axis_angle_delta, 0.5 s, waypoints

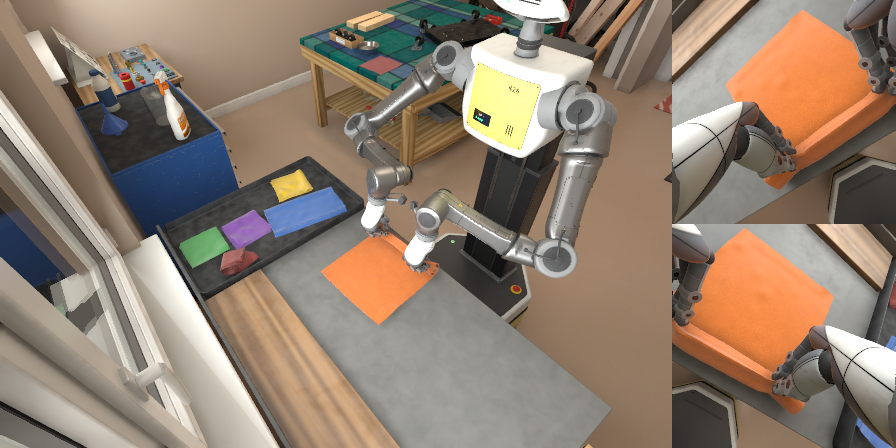R 506 -84 50, -49 0 -87, 87 1 -49, 0, tips 16 38 136, 26 52 135, 7 54 135, -11 51 131. L 496 90 49, -49 -1 -87, -87 -1 49, 1, tips 16 -36 136, 26 -53 135, 6 -55 136, -11 -51 131. Base. Camera 1135 614 1061, -37 -59 -72, -81 59 -7

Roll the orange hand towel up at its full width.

right position: 1.4 -0.1 -0.8; rotation: 0.00 1.00 0.00 8.8; thumb: 0.2 1.9 -0.5; index: -0.2 -0.7 -0.3; middle: 0.0 -0.3 -0.2
left position: 1.6 0.1 -0.8; rotation: 0.00 1.00 0.00 8.6; gripper: 0.0; thumb: 0.3 -2.0 -0.6; index: -0.2 0.8 -0.3; middle: 0.0 0.5 -0.3; ring: 0.0 0.0 -0.1
base: 0.0 0.0 0.0
